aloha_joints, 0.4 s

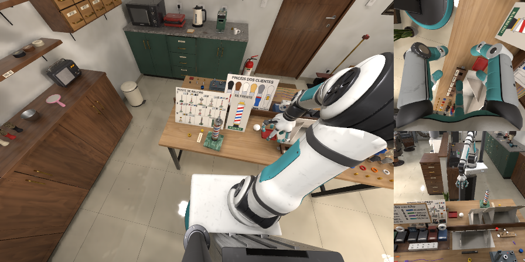R joints 33 11 123 1 47 11, 416 -227 308, 0 1 -100, 71 -70 -1, 80, tips 0 -48 147, 46 -15 147, 28 39 146, -28 39 146, -46 -15 147. Torso joints 804. Base. Camera 11 188 937, 54 2 -84, 3 -100 0
[0.576, 0.190, 2.141, 0.014, 0.821, 0.197, 0.51, 0.000, -0.048, 0.147, 0.046, -0.015, 0.147, 0.028, 0.039, 0.146, -0.028, 0.039, 0.146, -0.046, -0.015, 0.147, 0.804, 0.000, 0.000, 0.000]

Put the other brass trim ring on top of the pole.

[0.695, 0.231, 2.097, -0.001, 0.823, 0.228, 0.51, 0.000, -0.048, 0.147, 0.045, -0.015, 0.147, 0.028, 0.039, 0.146, -0.028, 0.039, 0.146, -0.046, -0.015, 0.147, 0.804, 0.000, 0.000, 0.000]
